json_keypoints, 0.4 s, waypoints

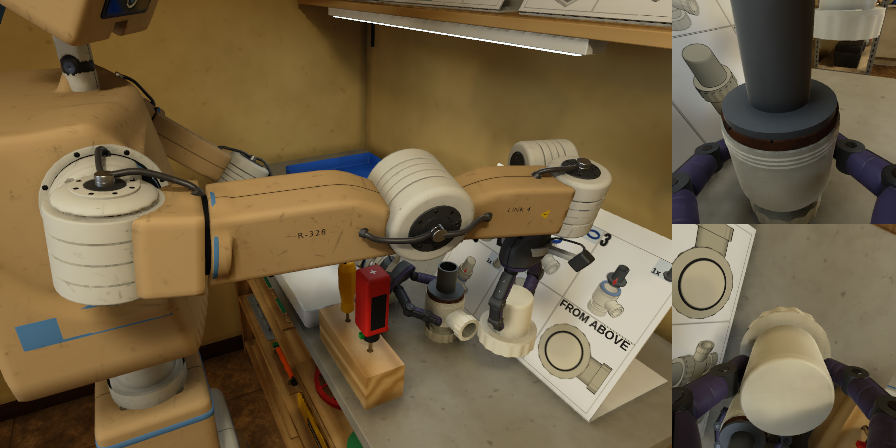R 536 -273 168, 0 0 -100, -95 -31 0, 53, tips 0 -33 146, 0 36 146. L 539 -113 59, 45 -86 -26, -89 -46 0, 62, tips 0 39 145, 0 -40 147. Base. Camera 63 -688 624, 36 81 -47, 91 -41 -1
{"right": {"points": [536.1, -272.9, 288.4, 570.4, -261.2, 168.4, 501.3, -283.8, 168.5], "thumb": [0.0, -33.1, 145.7], "index": [0.0, 36.1, 146.2]}, "left": {"points": [485.5, -10.4, 90.7, 502.7, -132.0, 59.2, 575.2, -94.2, 59.3], "thumb": [0.0, 38.7, 145.4], "index": [0.0, -39.7, 146.6]}, "base": [0.0, 0.0, 0.000]}

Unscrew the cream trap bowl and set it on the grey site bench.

{"right": {"points": [527.8, -295.0, 224.6, 555.8, -286.9, 104.5, 499.4, -302.3, 104.6], "thumb": [0.0, -2.4, 134.8], "index": [0.0, -9.7, 127.3]}, "left": {"points": [485.5, -10.4, 90.7, 509.2, -128.7, 59.4, 568.7, -97.7, 59.3], "thumb": [0.0, 7.4, 136.0], "index": [0.0, 8.3, 128.6]}, "base": [0.2, 0.0, 0.000]}
